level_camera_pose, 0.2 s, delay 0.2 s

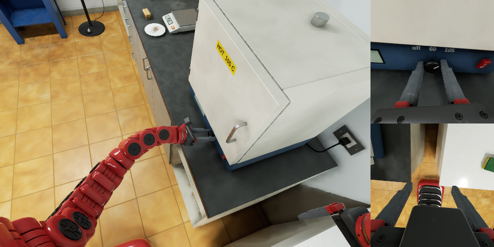R 319 462 10, 0 100 0, 34 0 -94, 80. L 166 738 396, 89 39 25, 34 -19 -92, 33. Camera 785, 7 85 52, 100 -8 0
R580616252500600500534500406080 L542684349589539525534481408033

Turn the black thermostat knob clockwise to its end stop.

L542684349584539537533515407025
